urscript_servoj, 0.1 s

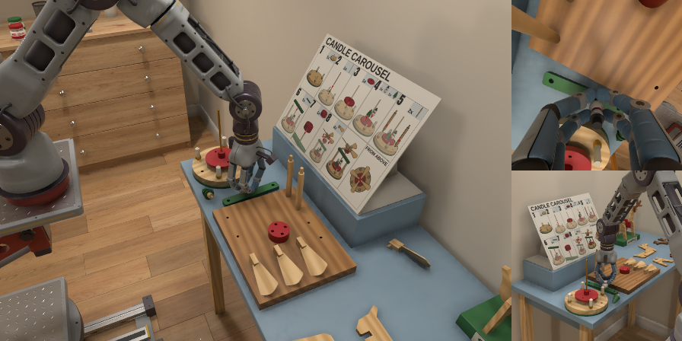R joints 23 38 104 0 39 128, 807 -215 52, 0 0 -100, -87 -50 0, 0, tips 18 -8 144, 18 5 143, -18 14 146, -18 -15 146. Torso joints 380. Base. Camera 508 -951 727, 32 72 -62, 91 -41 0
servoj([0.3952, 0.6561, 1.8075, -0.0036, 0.6789, 2.2306])
rq_move(255)
set_thumb([0.018, -0.008, 0.144])
set_index([0.018, 0.005, 0.143])
set_middle([-0.018, 0.014, 0.146])
set_ring([-0.018, -0.015, 0.146])
set_torso([0.380])
set_base([0.000, 0.000, 0.0000])

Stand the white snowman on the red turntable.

set_thumb([0.018, -0.004, 0.142])
set_index([0.018, 0.000, 0.140])
set_middle([-0.018, -0.001, 0.140])
set_ring([-0.018, 0.000, 0.140])
